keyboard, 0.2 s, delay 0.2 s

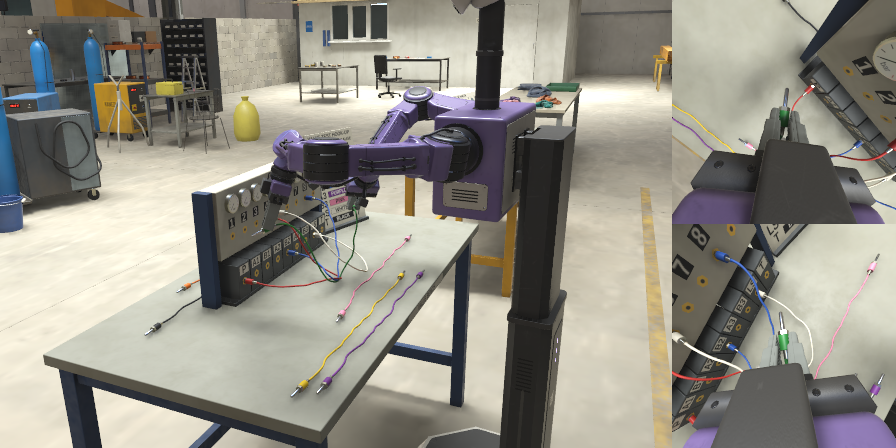R 44 516 1811, -24 76 61, 97 13 22, 15. L -188 479 1515, -33 94 -6, -18 0 98, 15. Base. Camera 729, -1 30 95, 100 2 0

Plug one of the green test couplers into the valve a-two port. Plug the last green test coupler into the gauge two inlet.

R> a31 r6 s13 k1 q9 j2 x15 L> d4 f3 w18 e6 j4 x15
